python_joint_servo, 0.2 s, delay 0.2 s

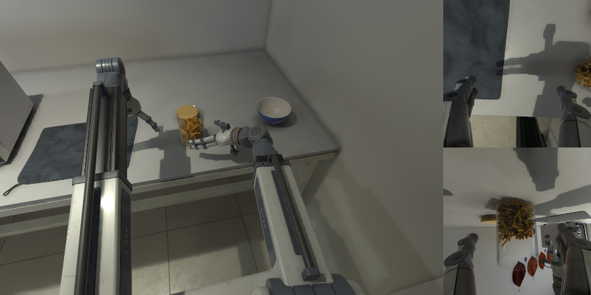R joints 8 86 13 61 -53 -165, 643 -83 76, 67 61 -42, -67 74 0, 126, tips 0 -75 146, 12 74 147, -12 74 147. L joints 0 102 227 0 -102 90, 684 170 98, 0 0 -100, 0 -100 0, 126, tips 0 75 145, 12 -74 147, -12 -74 147. Torso joints 687. Camera 39 -17 666, 65 -14 -74, -21 -98 0
right.servo_j([0.142, 1.508, 0.013, 1.068, -0.922, -2.871])
right.gripper.move(0.126)
right.move_thumb(0.000, -0.075, 0.146)
right.move_index(0.012, 0.074, 0.147)
right.move_middle(-0.012, 0.074, 0.147)
left.servo_j([0.000, 1.782, 0.227, 0.000, -1.783, 1.570])
left.gripper.move(0.126)
left.move_thumb(0.000, 0.075, 0.145)
left.move_index(0.012, -0.074, 0.147)
left.move_middle(-0.012, -0.074, 0.147)
torso.move(0.687)

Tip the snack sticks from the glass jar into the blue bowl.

right.servo_j([0.134, 1.510, 0.014, 1.064, -0.916, -2.864])
